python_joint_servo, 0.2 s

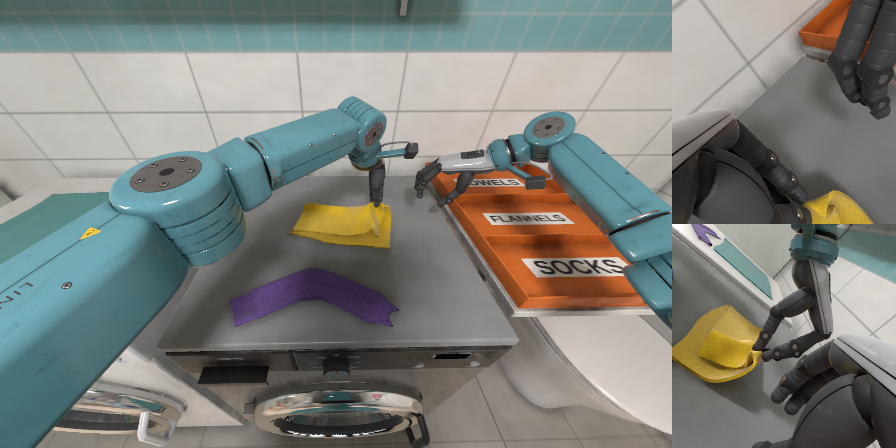R joints 88 39 -49 59 108 -77 -57, 666 -229 87, 12 29 -95, 32 90 31, 37, tips 15 21 124, 22 73 126, 4 73 125. L joints 111 -12 -89 36 80 -64 43, 682 -103 72, -11 -15 -98, -98 20 8, 1, tips 15 -31 124, 21 -46 124, 4 -47 125. Torso joints 172. Base. Head 0 40. Camera 214 0 384, 76 0 -64, 0 -100 0
right.servo_j([1.544, 0.675, -0.857, 1.035, 1.883, -1.337, -0.991])
right.gripper.move(0.037)
right.move_thumb(0.015, 0.021, 0.124)
right.move_index(0.022, 0.073, 0.126)
right.move_middle(0.004, 0.073, 0.125)
left.servo_j([1.929, -0.213, -1.557, 0.625, 1.396, -1.110, 0.747])
left.gripper.move(0.001)
left.move_thumb(0.015, -0.031, 0.124)
left.move_index(0.021, -0.046, 0.124)
left.move_middle(0.004, -0.047, 0.125)
torso.move(0.172)
base.move(0.000, 0.000, 0.000)
head.move(0.000, 0.701)

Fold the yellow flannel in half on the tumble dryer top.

right.servo_j([1.530, 0.665, -0.855, 1.017, 1.877, -1.336, -1.007])
right.move_thumb(0.015, 0.020, 0.125)
right.move_middle(0.004, 0.073, 0.126)
left.servo_j([1.908, -0.222, -1.555, 0.603, 1.388, -1.097, 0.735])
left.gripper.move(0.000)
left.move_thumb(0.019, -0.066, 0.109)
left.move_index(0.018, -0.026, 0.113)
left.move_middle(0.005, -0.035, 0.119)
torso.move(0.179)
head.move(0.002, 0.701)
